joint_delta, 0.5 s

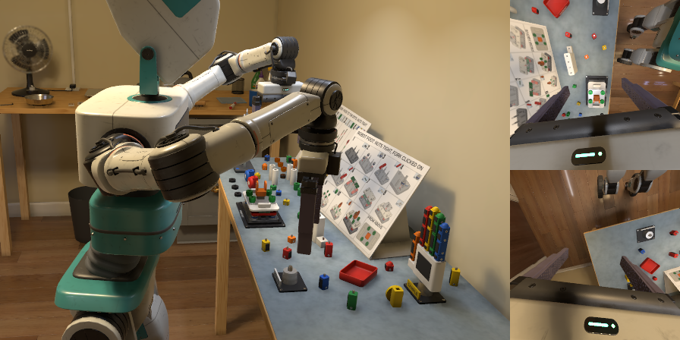R joints 119 56 -97 102 -70 103 -121, 429 -283 1117, 0 0 -100, 20 98 0, 128. L joints 119 57 -89 110 -66 107 -11, 381 258 1140, 0 0 -100, -93 -37 0, 128. Torso joints 386. Base. Camera 323 -1223 1553, 0 95 -32, 100 2 5

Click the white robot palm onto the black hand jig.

R498495500496500500500500 L500503501501499500498500 B541499491
